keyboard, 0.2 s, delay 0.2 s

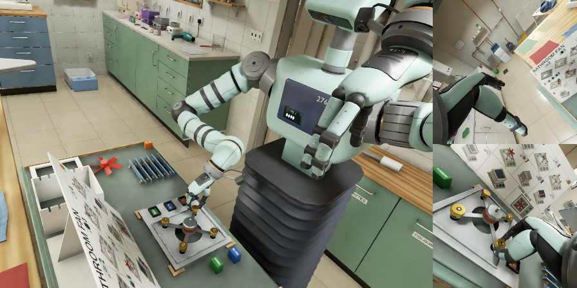R 20 607 643, -1 100 0, -86 0 -51, 9, tips 14 25 104, 12 56 105, 6 38 53. L 152 144 262, 0 100 0, 76 0 65, 81, tips 13 10 103, 18 -89 104, 3 -90 105. Base. Camera 1512, 7 51 86, 99 -14 0

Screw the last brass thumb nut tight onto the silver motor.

R> r1 q21 z4 thumb 0 -2 0 index 0 1 -1
